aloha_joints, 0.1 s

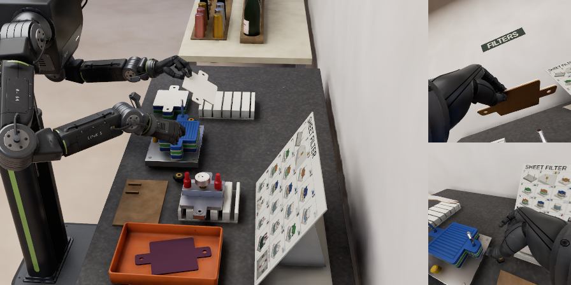R joints 6 59 -29 123 51 -38 57, 443 -166 974, 0 64 -77, 100 0 0, 35, tips 13 7 104, 13 72 105, 5 37 63, -8 34 55, -18 33 50. L joints -23 5 -10 123 -12 0 29, 456 118 1021, 84 -34 -43, -49 -13 -86, 0, tips 12 -31 105, 20 -42 105, 5 -44 105, -8 -36 48, -17 -33 45. Torso joints 821. Base. Camera 698 -1558 1882, -8 83 -56, 100 8 -1
[-0.401, 0.090, -0.171, 2.154, -0.204, 0.008, 0.505, 0.00, 0.012, -0.031, 0.105, 0.020, -0.042, 0.105, 0.005, -0.044, 0.105, -0.008, -0.036, 0.048, -0.017, -0.033, 0.045, 0.112, 1.038, -0.506, 2.145, 0.890, -0.667, 1.002, 0.44, 0.013, 0.007, 0.104, 0.013, 0.072, 0.105, 0.005, 0.037, 0.063, -0.008, 0.034, 0.055, -0.018, 0.033, 0.050, 0.821, 0.000, 0.000, 0.000]

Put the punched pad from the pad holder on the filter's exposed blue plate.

[-0.473, -0.100, -0.226, 1.924, -0.211, 0.536, 0.278, 0.00, 0.015, -0.049, 0.098, 0.018, -0.037, 0.103, 0.004, -0.038, 0.102, -0.008, -0.036, 0.047, -0.017, -0.033, 0.045, 0.114, 1.037, -0.506, 2.145, 0.889, -0.669, 1.004, 0.43, 0.012, 0.006, 0.104, 0.013, 0.073, 0.105, 0.005, 0.037, 0.063, -0.009, 0.034, 0.055, -0.018, 0.033, 0.050, 0.820, 0.000, 0.000, 0.000]
